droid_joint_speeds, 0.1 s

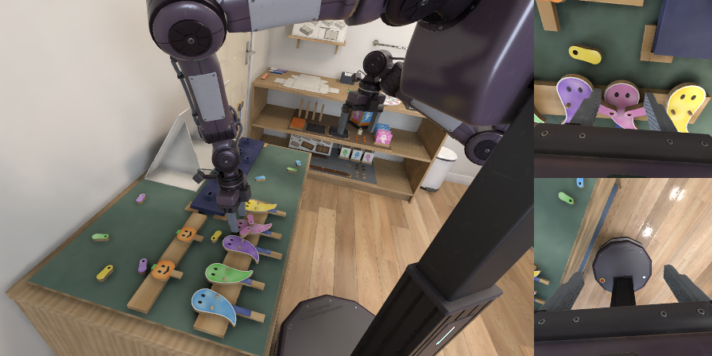R joints 0 1 -32 114 1 -113 31, 374 -36 1039, 0 0 -100, 0 -100 0, 110. L joints 33 77 -90 95 -39 -4 158, 240 390 841, -11 -17 -98, 84 -55 0, 58. Torso joints 924. Base. Camera -296 553 1383, 75 -33 -57, -33 -94 11

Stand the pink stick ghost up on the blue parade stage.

[0.00, 0.00, 0.00, 0.00, 0.00, 0.00, 0.00, 0.00, -0.04, -0.05, -0.01, -0.05, 0.05, 0.00, -0.01, 0.47, 0.000, 0.000, 0.000, 0.00]
